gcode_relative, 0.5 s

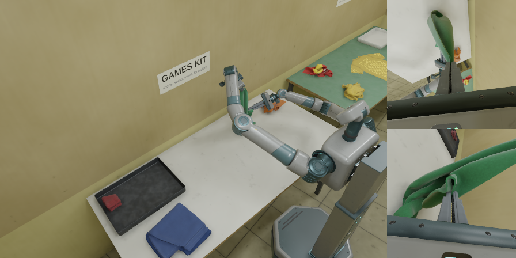R 781 -47 212, 38 86 -34, 58 7 81, 4. L 768 71 466, 14 -56 -82, 96 -11 25, 3. Base. Camera -313 1220 1625, 59 -40 -70, -61 -79 -6

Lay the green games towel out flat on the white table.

T1 G91 G1 X0.2 Y-0.2 Z-0.3 A0.0 B0.0 C0.0 S39.8
T2 G91 G1 X0.0 Y0.0 Z0.0 A0.0 B0.0 C0.0 S0.0
